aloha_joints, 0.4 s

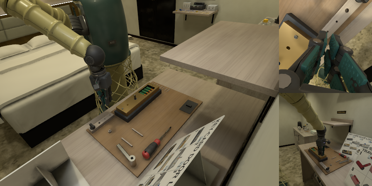R joints 135 32 31 115 -62 -51 95, 673 -196 133, 1 0 -100, -68 -73 -1, 8. Torso joints 605. Base. Camera 1304 -265 620, -74 29 -61, 42 90 -9
[2.355, 0.566, 0.547, 2.001, -1.082, -0.897, 1.666, 0.07, 0.605, 0.000, 0.000, 0.000]

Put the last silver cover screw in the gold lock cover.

[2.327, 0.570, 0.619, 2.010, -1.104, -0.945, 1.357, 0.00, 0.605, 0.000, 0.000, 0.000]
